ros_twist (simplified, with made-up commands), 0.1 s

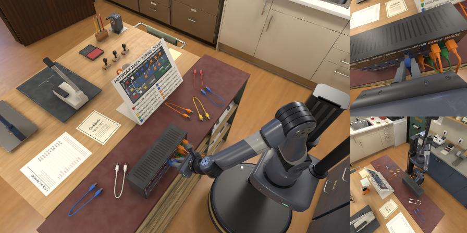R 352 -420 993, 1 -71 -70, -100 -2 1, 15. Base. Camera 735 -166 2005, -48 -33 -82, -57 82 0

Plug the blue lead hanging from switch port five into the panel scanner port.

twist: {linear: {x: -0.001, y: -0.006, z: 0.009}, angular: {x: 0.00, y: 0.00, z: 0.00}}
gripper: {position: 0.000}
cmd_vel: {linear: {x: 0.000, y: 0.000}, angular: {z: 0.00}}
